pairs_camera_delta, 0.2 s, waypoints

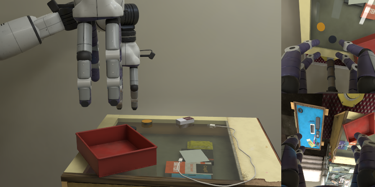R -88 -24 869, 2 97 25, -3 -25 97, 202, tips 30 -117 235, 29 116 235, -29 116 235, -29 -116 235. L -55 28 1476, 1 97 25, 4 25 -97, 72, tips 29 53 235, 29 -45 234, -29 -45 234, -29 45 234. Camera 505, -2 -97 -25

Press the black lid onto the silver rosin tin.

R: position x=+0 y=+0 z=+0 rotation rx=-0.2 ry=+0.0 rz=-0.1 thumb thumb_x=+0 thumb_y=+0 thumb_z=+0 index index_x=+0 index_y=+0 index_z=+0 middle middle_x=+0 middle_y=+0 middle_z=+0 ring ring_x=+0 ring_y=+0 ring_z=+0 | L: position x=+5 y=+29 z=-9 rotation rx=-0.4 ry=+0.2 rz=-0.4 grip=-1 thumb thumb_x=+0 thumb_y=-2 thumb_z=+0 index index_x=+0 index_y=-6 index_z=+1 middle middle_x=+0 middle_y=-6 middle_z=+1 ring ring_x=+0 ring_y=+5 ring_z=+1
